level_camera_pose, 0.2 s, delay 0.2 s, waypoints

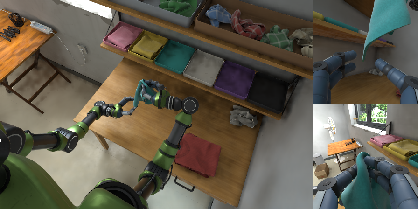R -40 780 561, -61 16 78, 79 0 62, 0, tips 0 -12 146, 12 5 147, -12 4 146. L -123 1034 609, 89 -37 25, 27 0 -96, 32, tips 0 25 145, 12 -24 146, -12 -24 146. Base. Camera 2017, 1 86 50, 100 -1 0
R490695390439516578579500562000t500500500i500500500m500500500 L469759402589463525527500404032t500500500i500500500m500500500 B500500500

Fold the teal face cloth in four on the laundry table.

R490695390439516577578499562000t500521490i500485493m500486493 L475757403590465525526501404032
